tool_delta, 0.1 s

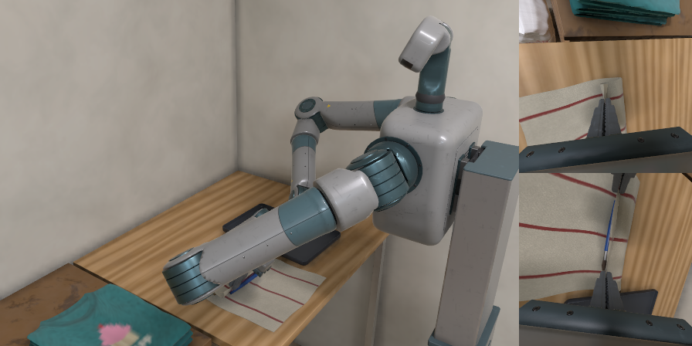R 40 927 1398, -34 90 26, -72 -43 54, 2. L -70 926 1247, -34 91 25, -73 -42 54, 2. Base. Camera 985, 0 42 91, 100 0 0

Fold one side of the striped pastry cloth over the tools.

R501484531491500500503 L499484531491500500502 B500500500
